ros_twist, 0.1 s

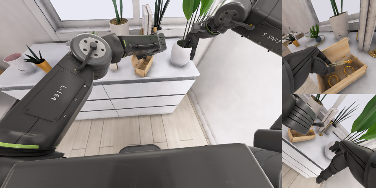R 511 -251 234, 0 0 -100, 100 0 0, 81, tips 13 -10 103, 18 89 104, 3 90 105, -11 90 102, -24 88 86. L 663 -64 107, 36 -14 -92, -52 -85 -7, 0, tips 13 -30 105, 14 -44 106, 5 -37 56, -8 -35 50, -18 -34 46. Camera 125 -8 483, 56 -4 -83, -7 -100 0

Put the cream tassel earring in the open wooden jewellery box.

right_twist: {linear: {x: 0.000, y: 0.000, z: 0.000}, angular: {x: 0.00, y: 0.00, z: 0.00}}
right_gripper: {position: 0.081}
right_thumb: {thumb_x: 0.000, thumb_y: 0.000, thumb_z: 0.000}
right_index: {index_x: 0.000, index_y: 0.000, index_z: 0.000}
right_middle: {middle_x: 0.000, middle_y: 0.000, middle_z: 0.000}
right_ring: {ring_x: 0.000, ring_y: 0.000, ring_z: 0.000}
right_little: {little_x: 0.000, little_y: 0.000, little_z: 0.000}
left_twist: {linear: {x: 0.000, y: 0.000, z: 0.000}, angular: {x: 0.00, y: 0.00, z: 0.00}}
left_gripper: {position: 0.000}
left_thumb: {thumb_x: 0.000, thumb_y: 0.000, thumb_z: 0.000}
left_index: {index_x: 0.000, index_y: 0.000, index_z: 0.000}
left_middle: {middle_x: 0.000, middle_y: 0.000, middle_z: 0.000}
left_ring: {ring_x: 0.000, ring_y: 0.000, ring_z: 0.000}
left_little: {little_x: 0.000, little_y: 0.000, little_z: 0.000}
